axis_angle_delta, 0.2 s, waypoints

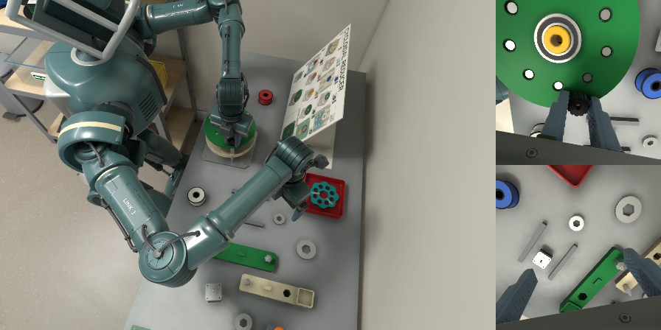R 462 -319 181, 0 0 -100, 54 -84 0, 106. L 350 -93 130, 0 0 -100, 89 -45 0, 24. Base. Camera 330 -622 883, 7 50 -86, 100 -8 3

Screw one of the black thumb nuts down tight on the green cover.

right position: 0.0 0.0 0.0; rotation: 0.87 -0.49 0.02 0.4
left position: -0.1 0.0 0.0; rotation: 0.00 0.00 -1.00 27.1; gripper: 1.9
base: 0.0 0.1 0.0
